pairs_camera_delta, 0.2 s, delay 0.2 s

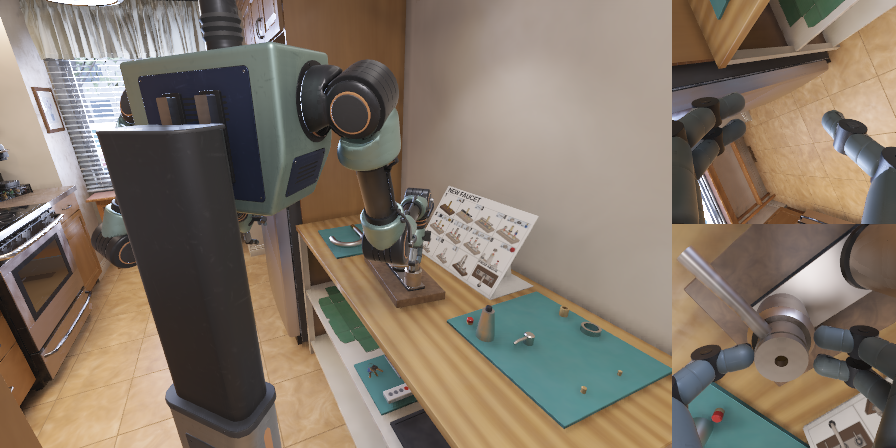R 257 143 1069, 4 93 38, 34 -37 87, 41, tips 0 -30 129, 12 28 131, -12 29 130. L -292 30 1222, 21 41 89, -19 91 -37, 60, tips 0 39 145, 12 -38 147, -12 -38 146. Base. Camera 1498, -5 -93 -37

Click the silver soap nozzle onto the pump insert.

R: position x=+8 y=-38 z=-24 rotation rx=-0.8 ry=-3.0 rz=-1.5 grip=-1 thumb thumb_x=+0 thumb_y=+1 thumb_z=+0 index index_x=+0 index_y=-1 index_z=+0 middle middle_x=+0 middle_y=-1 middle_z=+0 | L: position x=+0 y=+0 z=+0 thumb thumb_x=+0 thumb_y=+0 thumb_z=+0 index index_x=+0 index_y=+0 index_z=+0 middle middle_x=+0 middle_y=+0 middle_z=+0 | base forward=+0 left=+0 turn_left=+0.0
